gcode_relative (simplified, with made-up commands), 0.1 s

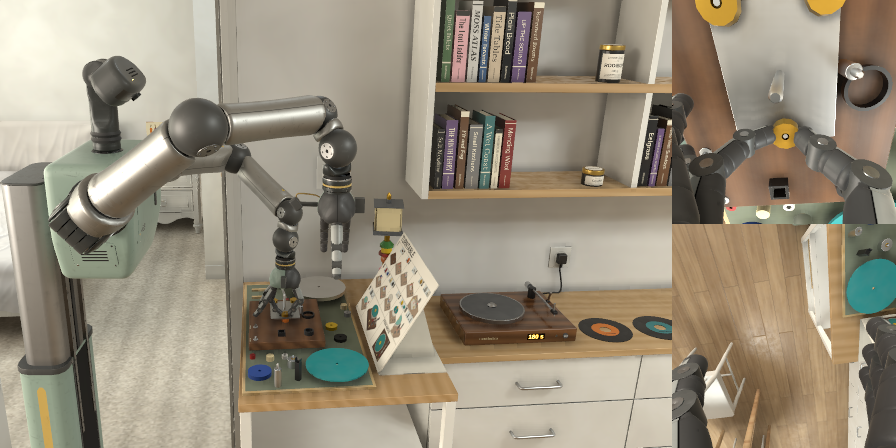R 571 -199 452, 0 0 -100, 0 100 0, 126, tips 0 -75 145, 23 74 147, 0 74 147, -23 74 147. L 442 317 74, -1 0 -100, 100 -8 -1, 12, tips 0 17 144, 23 -79 144, 0 -13 146, -23 -85 143. Base. Camera 519 -1475 954, 4 95 -32, 100 -3 2

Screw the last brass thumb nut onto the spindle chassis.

T2 G91 G1 X0.0 Y0.0 Z0.0 A0.0 B0.0 C0.0 S0.0
T2 M100 (thumb) 0.0 1.0 0.0
T2 M100 (middle) 0.0 -0.5 1.0
